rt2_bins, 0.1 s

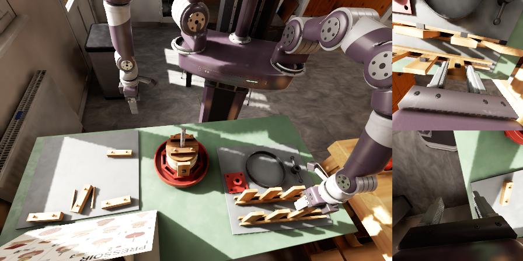R 202 -383 132, 0 0 -100, 95 32 0, 70. L 467 342 118, 0 0 -100, -30 95 0, 45. Base. Camera 744 -41 760, -60 -6 -80, -22 97 9

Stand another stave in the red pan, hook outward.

0 128 128 128 128 128 128 66 129 127 135 128 128 128 160 128 128 128
